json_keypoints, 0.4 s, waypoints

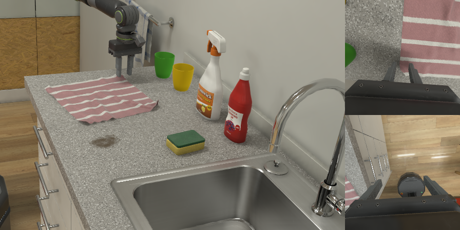R 612 114 1051, 0 0 -100, 0 -100 0, 110. L 406 645 941, 0 0 -100, 16 -99 0, 32. Camera 1968 67 1643, -79 40 -46, 41 91 9
{"right": {"points": [612.5, 114.0, 1170.8, 612.2, 178.8, 1050.6, 612.1, 48.8, 1050.9]}, "left": {"points": [405.7, 644.9, 1061.4, 409.9, 619.2, 941.4, 401.4, 670.5, 941.3]}}

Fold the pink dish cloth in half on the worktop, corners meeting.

{"right": {"points": [612.5, 114.1, 1170.8, 612.1, 178.7, 1050.6, 612.1, 48.8, 1051.0]}, "left": {"points": [405.1, 643.7, 1041.5, 409.2, 623.4, 921.5, 402.3, 664.8, 921.6]}}
